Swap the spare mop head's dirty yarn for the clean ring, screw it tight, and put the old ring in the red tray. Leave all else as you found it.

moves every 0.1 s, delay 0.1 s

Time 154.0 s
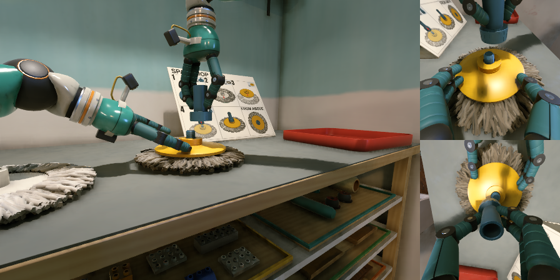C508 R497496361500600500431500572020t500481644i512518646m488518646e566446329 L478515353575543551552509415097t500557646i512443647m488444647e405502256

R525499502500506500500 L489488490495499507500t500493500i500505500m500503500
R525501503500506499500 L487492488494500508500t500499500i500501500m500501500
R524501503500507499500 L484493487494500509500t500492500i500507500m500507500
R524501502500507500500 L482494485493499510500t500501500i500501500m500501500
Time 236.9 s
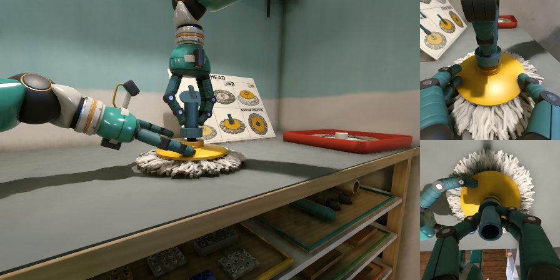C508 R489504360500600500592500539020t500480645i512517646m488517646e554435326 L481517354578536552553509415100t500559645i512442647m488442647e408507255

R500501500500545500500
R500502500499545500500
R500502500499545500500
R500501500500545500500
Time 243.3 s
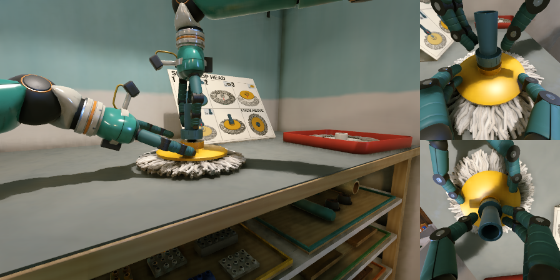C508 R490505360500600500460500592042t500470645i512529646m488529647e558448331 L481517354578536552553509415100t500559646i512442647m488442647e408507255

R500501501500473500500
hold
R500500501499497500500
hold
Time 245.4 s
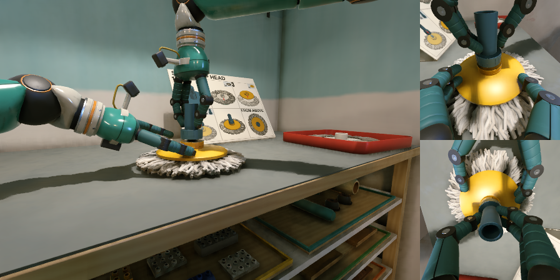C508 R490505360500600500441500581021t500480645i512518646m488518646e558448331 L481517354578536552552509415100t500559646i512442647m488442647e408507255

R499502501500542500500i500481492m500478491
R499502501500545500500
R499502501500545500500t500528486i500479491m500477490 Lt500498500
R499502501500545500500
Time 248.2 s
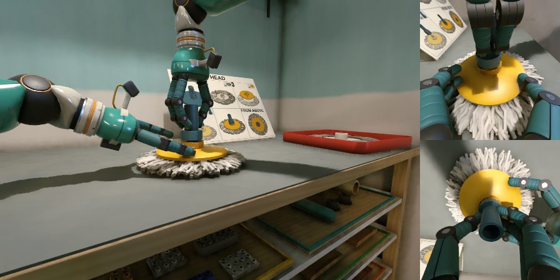C508 R489506361500600500418500442020t500480645i512518646m488518646e554435326 L481517354578536552553509415100t500559646i512442647m488442647e408507255

R500501501500545500500
R499502501500541500500
R499501501500532500500
R500501501499521500500
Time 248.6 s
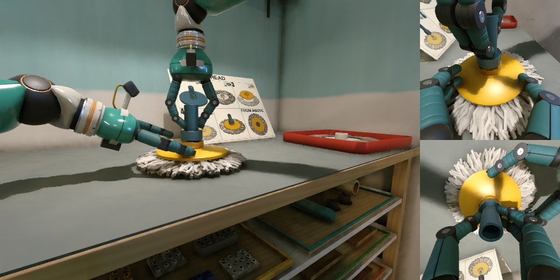C508 R490506360500600500400500492020t500480645i512518646m488518646e554435326 L481517354578536552552509415100t500559646i512442647m488442647e408507255

R499501501499510500500
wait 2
R500501501500500500500t500521491i500484494m500483494
Rt500507497i500494498m500494498
Rt500499500i500501500m500501500
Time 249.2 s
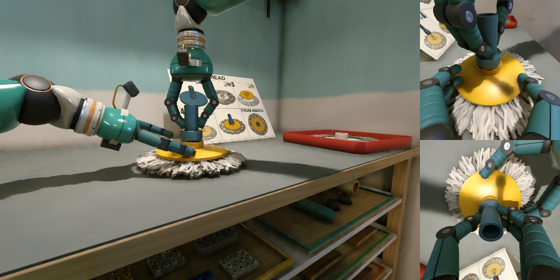C508 R489506360500600500400500506024t500478645i512519646m488519646e555435326 L481517354578535552552509415100t500559646i512442647m488442647e408507255

Rt500498500i500502500m500502500 Lt500496500
Rt500497500i500503500m500503500
Rt500497500i500504500m500504500
Rt500492500i500509500m500509500
Rt500494500
Rm500506500
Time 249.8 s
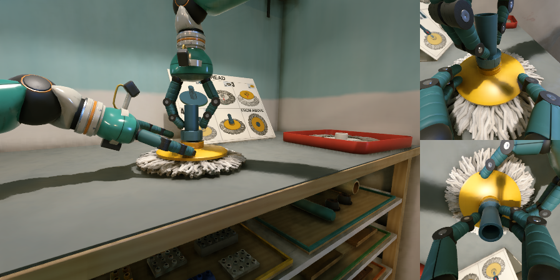C508 R490506360500600500400500506038t500472645i512526646m488527647e555435326 L481517354578536552552509415100t500559645i512442647m488442646e408507255

Rm500502500
R500501501500499500500i500501501 Lt500497501
R499500501500492500500e503507504
R499500501500482500500
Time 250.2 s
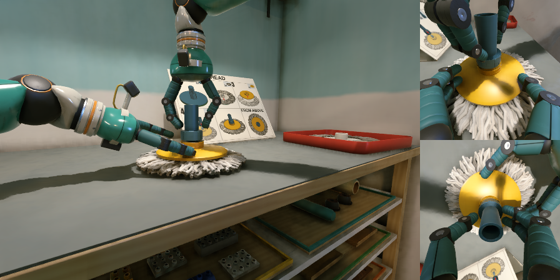C508 R489506360500600500400500501042t500470645i512529647m488529647e555436326 L481517354578536552553509415100t500559645i512442647m488442646e408507255

R500501502500467500500
R500501501500454500500e502507502
R500501501500448500500
R500501501500446500500
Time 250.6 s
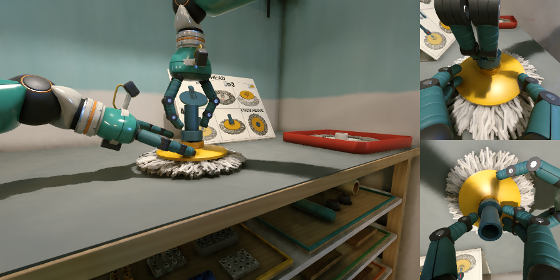C508 R490506360500600500418500443042t500470645i512529647m488529647e556439328 L481517354578535552552509415100t500559645i512442647m488442646e408508256

R499500501500446500500e502505503 L500512500
R500501501500446500500
R500501502500447500500 Lm500506501
R500501501500447500500e501505502
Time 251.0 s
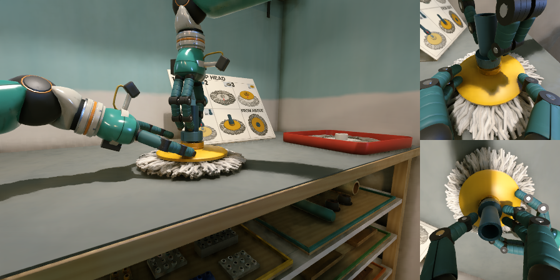C508 R490505363500600500485500401042t500470645i512529647m488529647e557439331 L482516357578536552553509415100t500559645i512442647m488442646e409506258

R500501501500446500500 L500513500
R500501501500446500500
R500501501500446500500e501505502 L500512500
R500501501500446500500
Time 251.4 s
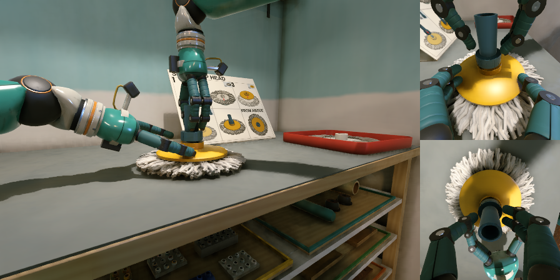C508 R490505363500600500562500421042t500470645i512529647m488529647e558441332 L482516357578536552553509415100t500559646i512442647m488442646e409506258

R500501501500447500500
R499501501500446500500e501505501
R500501501500446500500
R500501501500447500500
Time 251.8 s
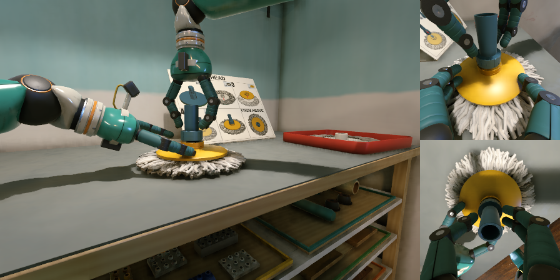C508 R490506360500600500599500490042t500470645i512529647m488529647e557445330 L481518354578536552552509415100t500559646i512442647m488442647e408507256

R500500500500446500500e501503501
R500501500500446500500
R500501501500446500500
R500501502500446500500e500505502
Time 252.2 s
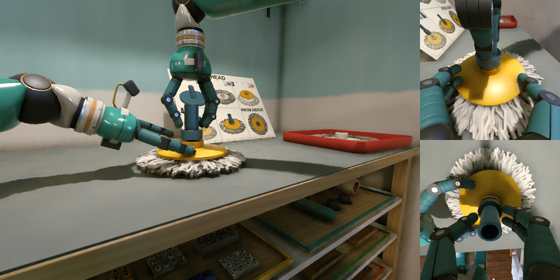C508 R489506360500600500576500565042t500470645i512529647m488529647e558445330 L481517354578536552552509415100t500559646i512442647m488442647e408507256

R500501502500446500500
R500501501500447500500
R499500501500447500500e500504501 Lm500505501
R500501501500446500500
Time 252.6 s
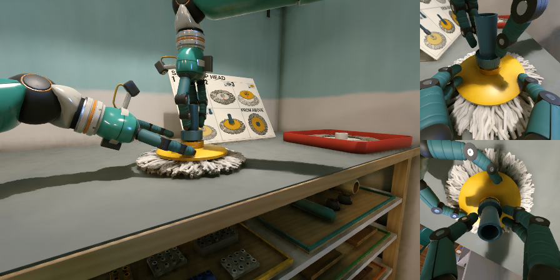C508 R489506360500600500516500599042t500470645i512529647m488529647e558446330 L481517354578536552552509415100t500559646i512442647m488442647e408507255

R500501501500446500500
R500500501500448500500e500504502
R500501501500458500500
R500502501500470500500
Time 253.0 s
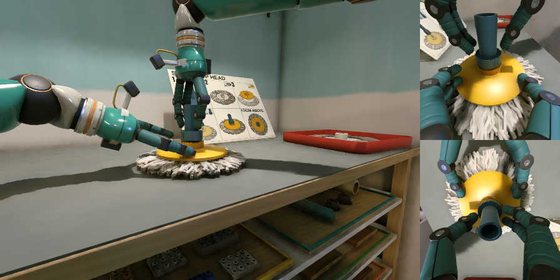C508 R489506360499600500437499578042t500470645i512529647m488529647e558449331 L481517354578536552552509415100t500559646i512442647m488442647e408507255

R500502501500483500500 L500513500
hold
hold
R500500501t500503501i500495500m500496500
